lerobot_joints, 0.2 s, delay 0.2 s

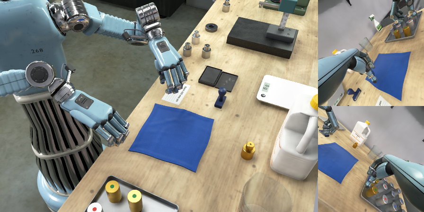R joints 93 29 -69 102 -123 60 -129, 491 204 170, 0 -1 -100, 65 76 0, 31, tips 16 64 127, 25 111 127, 6 112 127, -11 112 122, -27 115 106. L joints -18 48 57 139 65 -89 15, 328 437 146, 0 0 -100, -99 -17 0, 34, tips 16 -61 127, 25 -111 127, 6 -112 127, -11 -112 122, -27 -114 106. Torso joints 403. Camera 1033 177 825, -66 22 -72, 32 95 -1
{"right_j1.pos": 93.3, "right_j2.pos": 29.3, "right_j3.pos": -69.2, "right_j4.pos": 102.1, "right_j5.pos": -122.9, "right_j6.pos": 59.6, "right_j7.pos": -128.6, "right_grip.pos": 29, "right_thumb_x.pos": 16.2, "right_thumb_y.pos": 63.5, "right_thumb_z.pos": 126.8, "right_index_x.pos": 24.8, "right_index_y.pos": 111.0, "right_index_z.pos": 127.2, "right_middle_x.pos": 6.4, "right_middle_y.pos": 111.8, "right_middle_z.pos": 127.1, "right_ring_x.pos": -11.3, "right_ring_y.pos": 111.6, "right_ring_z.pos": 122.4, "right_little_x.pos": -27.5, "right_little_y.pos": 114.5, "right_little_z.pos": 106.1, "left_j1.pos": -18.3, "left_j2.pos": 48.4, "left_j3.pos": 56.9, "left_j4.pos": 138.7, "left_j5.pos": 65.4, "left_j6.pos": -89.1, "left_j7.pos": 15.1, "left_grip.pos": 31, "left_thumb_x.pos": 15.8, "left_thumb_y.pos": -60.8, "left_thumb_z.pos": 127.3, "left_index_x.pos": 24.8, "left_index_y.pos": -111.0, "left_index_z.pos": 127.2, "left_middle_x.pos": 6.4, "left_middle_y.pos": -111.6, "left_middle_z.pos": 127.1, "left_ring_x.pos": -11.2, "left_ring_y.pos": -111.6, "left_ring_z.pos": 122.4, "left_little_x.pos": -27.5, "left_little_y.pos": -114.3, "left_little_z.pos": 106.2, "t1.pos": 403.3}

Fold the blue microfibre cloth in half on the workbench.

{"right_j1.pos": 89.4, "right_j2.pos": 20.6, "right_j3.pos": -74.0, "right_j4.pos": 93.1, "right_j5.pos": -120.6, "right_j6.pos": 47.2, "right_j7.pos": -143.4, "right_grip.pos": 24, "right_thumb_x.pos": 16.2, "right_thumb_y.pos": 67.3, "right_thumb_z.pos": 126.0, "right_index_x.pos": 24.8, "right_index_y.pos": 111.1, "right_index_z.pos": 126.8, "right_middle_x.pos": 6.4, "right_middle_y.pos": 109.8, "right_middle_z.pos": 127.1, "right_ring_x.pos": -11.3, "right_ring_y.pos": 111.2, "right_ring_z.pos": 122.4, "right_little_x.pos": -27.4, "right_little_y.pos": 114.2, "right_little_z.pos": 106.2, "left_j1.pos": -24.9, "left_j2.pos": 41.4, "left_j3.pos": 51.9, "left_j4.pos": 143.4, "left_j5.pos": 57.5, "left_j6.pos": -82.5, "left_j7.pos": 16.1, "left_grip.pos": 19, "left_thumb_x.pos": 16.3, "left_thumb_y.pos": -66.9, "left_thumb_z.pos": 126.5, "left_index_x.pos": 24.8, "left_index_y.pos": -110.4, "left_index_z.pos": 127.1, "left_middle_x.pos": 6.4, "left_middle_y.pos": -111.4, "left_middle_z.pos": 127.1, "left_ring_x.pos": -11.2, "left_ring_y.pos": -111.3, "left_ring_z.pos": 122.4, "left_little_x.pos": -27.5, "left_little_y.pos": -114.1, "left_little_z.pos": 106.2, "t1.pos": 402.9}
